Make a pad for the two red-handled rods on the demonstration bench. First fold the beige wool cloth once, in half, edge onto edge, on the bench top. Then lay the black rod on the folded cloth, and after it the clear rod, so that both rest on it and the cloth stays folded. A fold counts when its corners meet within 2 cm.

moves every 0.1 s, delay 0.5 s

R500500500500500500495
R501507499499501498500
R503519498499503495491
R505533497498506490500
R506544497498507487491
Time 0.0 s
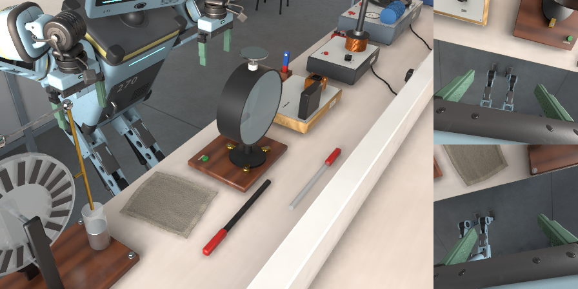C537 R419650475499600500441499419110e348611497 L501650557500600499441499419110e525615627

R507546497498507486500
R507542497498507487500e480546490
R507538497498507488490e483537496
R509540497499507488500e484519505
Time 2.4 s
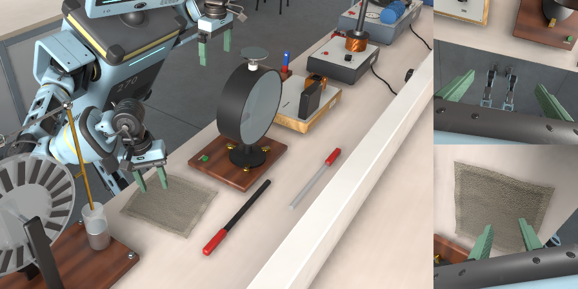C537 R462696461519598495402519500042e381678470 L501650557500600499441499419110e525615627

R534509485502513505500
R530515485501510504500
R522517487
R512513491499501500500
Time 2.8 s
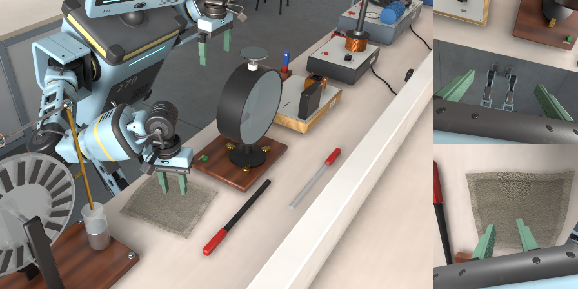C537 R476695456507600498404507526035e399669470 L501650557500600499441499419110e525615627

R504507496
hold
hold
hold
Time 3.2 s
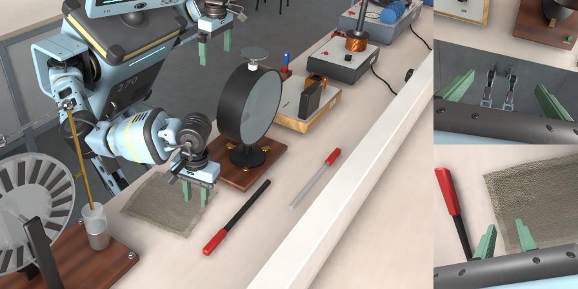C537 R489699450499600501410499543035e418664475 L501650557500600499441499419110e525615627

R501502500
R501504500
R500505500
R500504500500499499500
R500504500
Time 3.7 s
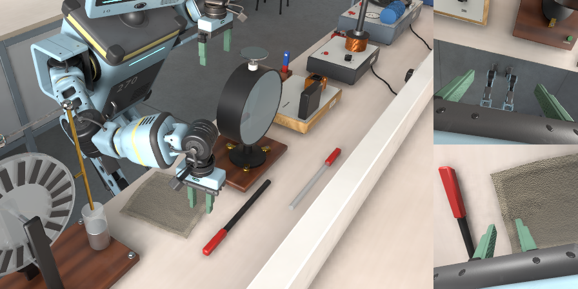C537 R491702448500600500410500543035e422664477 L501650557500600499441499419110e525615627

R500505500
R500505500
R500505500
R500504500
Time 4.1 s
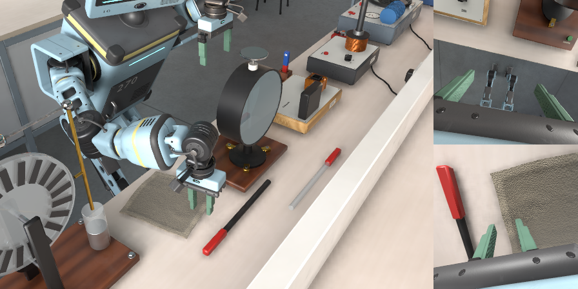C537 R491703448500600500410500543035e422665477 L501650557500600499441499419110e525615627

R500505500
R500505500
R500505500
R500500500
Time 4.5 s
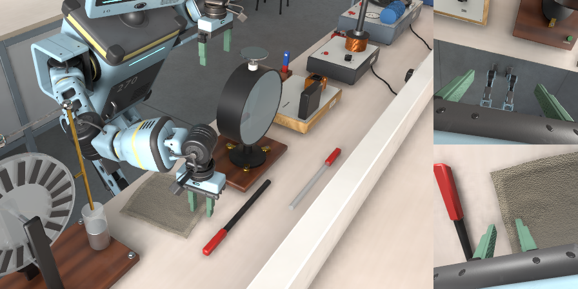C537 R491705448501600500409501542035e421666476 L501650557500600499441499419110e525615627

hold
hold
hold
hold
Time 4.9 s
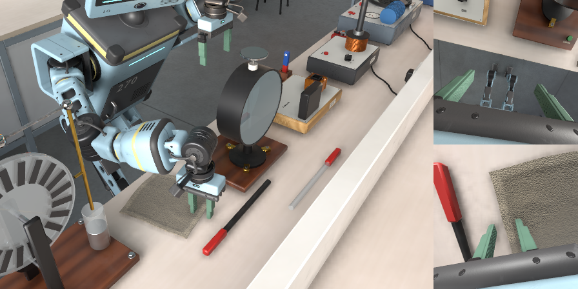C537 R491707448501600500409501542035e421667476 L500650557500600499441499419110e525615627

hold
R500501499
R500503500
hold
R500504500
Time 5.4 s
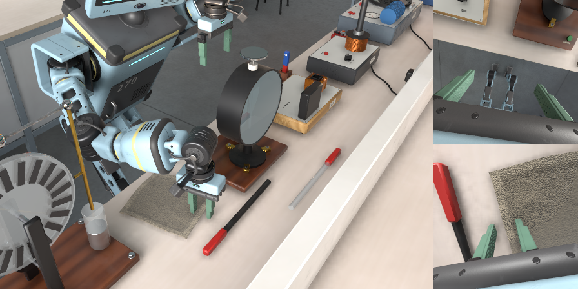C537 R491706448501600500409501542035e421667476 L501650557500600499441499419110e525615627

hold
R499504500
R498505501500500500495
R497505501
R497505501501500500491
R497505501
R498505501500500500495
R497505501
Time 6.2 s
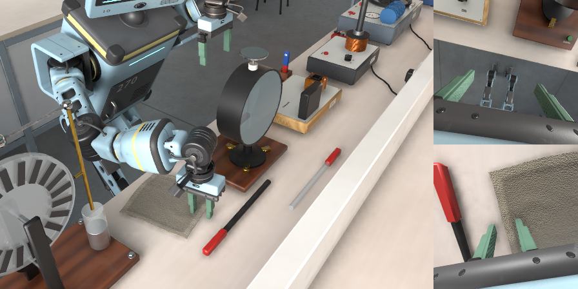C537 R491707448501600500409501542035e421667476 L500650557500600499441499419110e525615627

R497505501500500500496
R497505501
R497505501500500500495
R497505501
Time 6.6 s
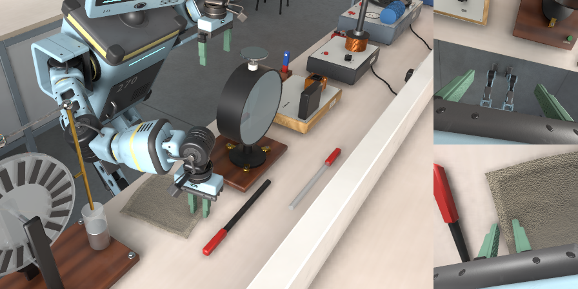C537 R490707449501600500409500542021e419667476 L501650557500600499441499419110e525615627

R498506501500500500497
hold
R499505500
hold
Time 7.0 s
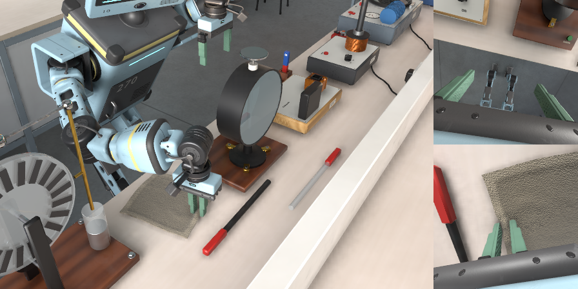C537 R489707450501600500409501542012e418668475 L501650557500600499441499419110e525615627

hold
hold
R500501500500500500495
R500503500
R500505500
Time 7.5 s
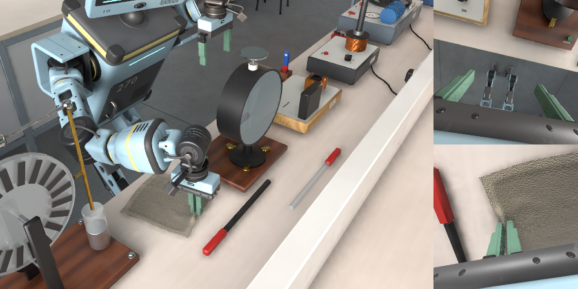C537 R488707450501600500409501542006e417668475 L500650557500600499441499419110e525615627

hold
R500505500501500501500
R500504500
R500502500
R500496500
R499489500
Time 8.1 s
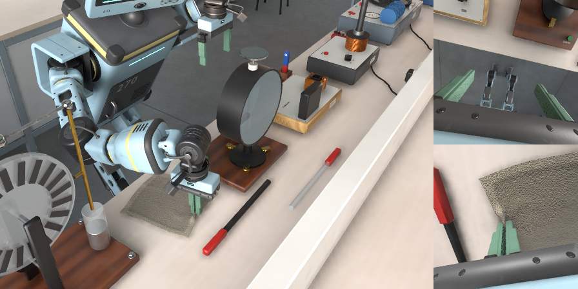C537 R488707450501600500409501542004e416668475 L500650557500600499441499419110e525615627

R496484502
R492485504
R487489506
R484492507e481495493
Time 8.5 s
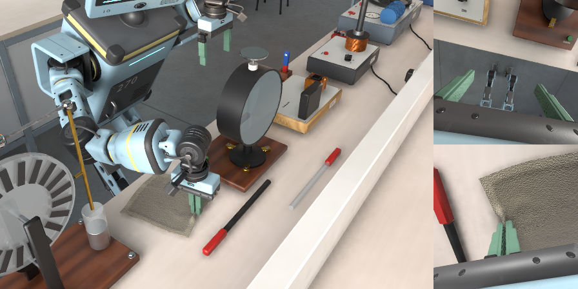C537 R488707450501600500409500542004e417668475 L500650557500600499441499419110e525615627

R482495508500500501500e478493493
R481496509e477496494
R481498510e478495494
R480499510e477493494
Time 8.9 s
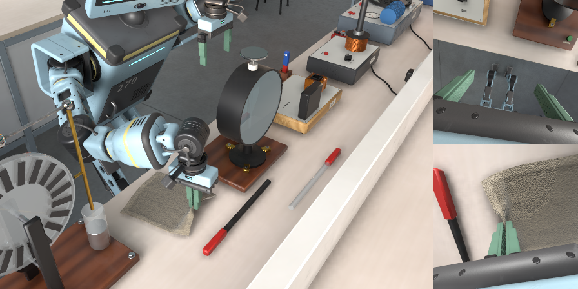C537 R486701451500600500409500542004e415666474 L501650557500600499441499419110e525615627

R479499510
R479499510
R479500510
R479502510
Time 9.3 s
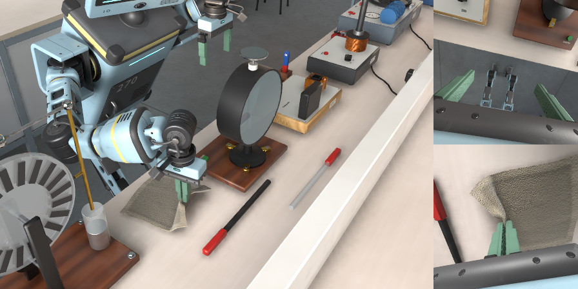C537 R479698454500600500409500542004e406665471 L501650557500600499441499419110e525615627

R479503510
R480505509
R481507509
R484509507
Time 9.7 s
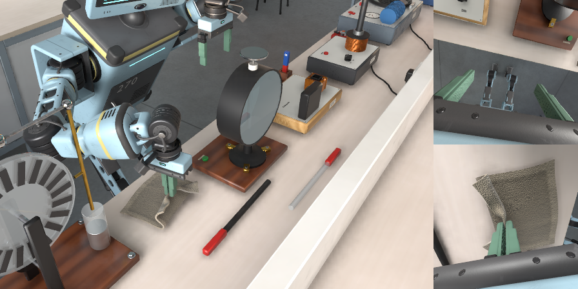C537 R470698458500600500409500542004e396663469 L500650557500600499441499419110e525615627

R489510505
R493510504
hold
R499502500
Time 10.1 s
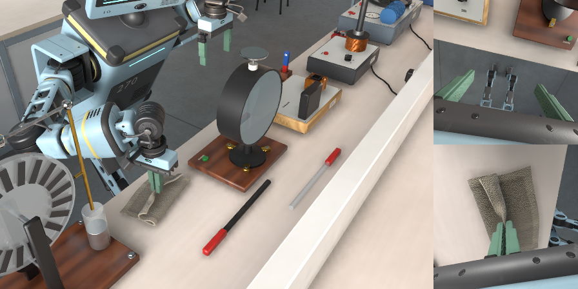C537 R461700463500600500409500542004e387665468 L501650557500600499441499419110e525615627

hold
hold
hold
hold
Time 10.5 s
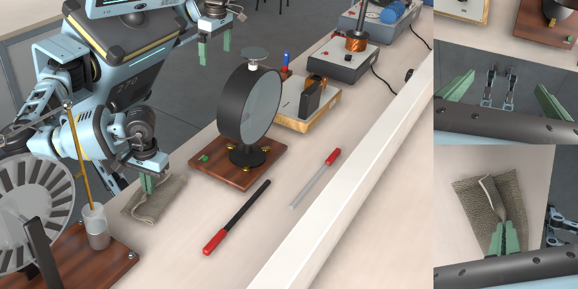C537 R456703465500600500409500542004e380666469 L500650557500600499441499419110e525615627

hold
R499498500499500497500
R499497501497500493500
R498497501495500491500
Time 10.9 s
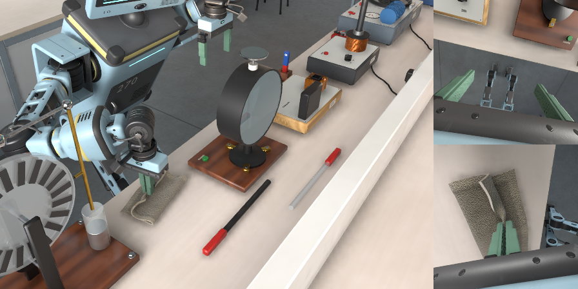C537 R455704465500600500409500542004e380667469 L501650557500600499441499419110e525615627

R497499501495500490500
R498500501496500491500
R498501501497500493500
hold
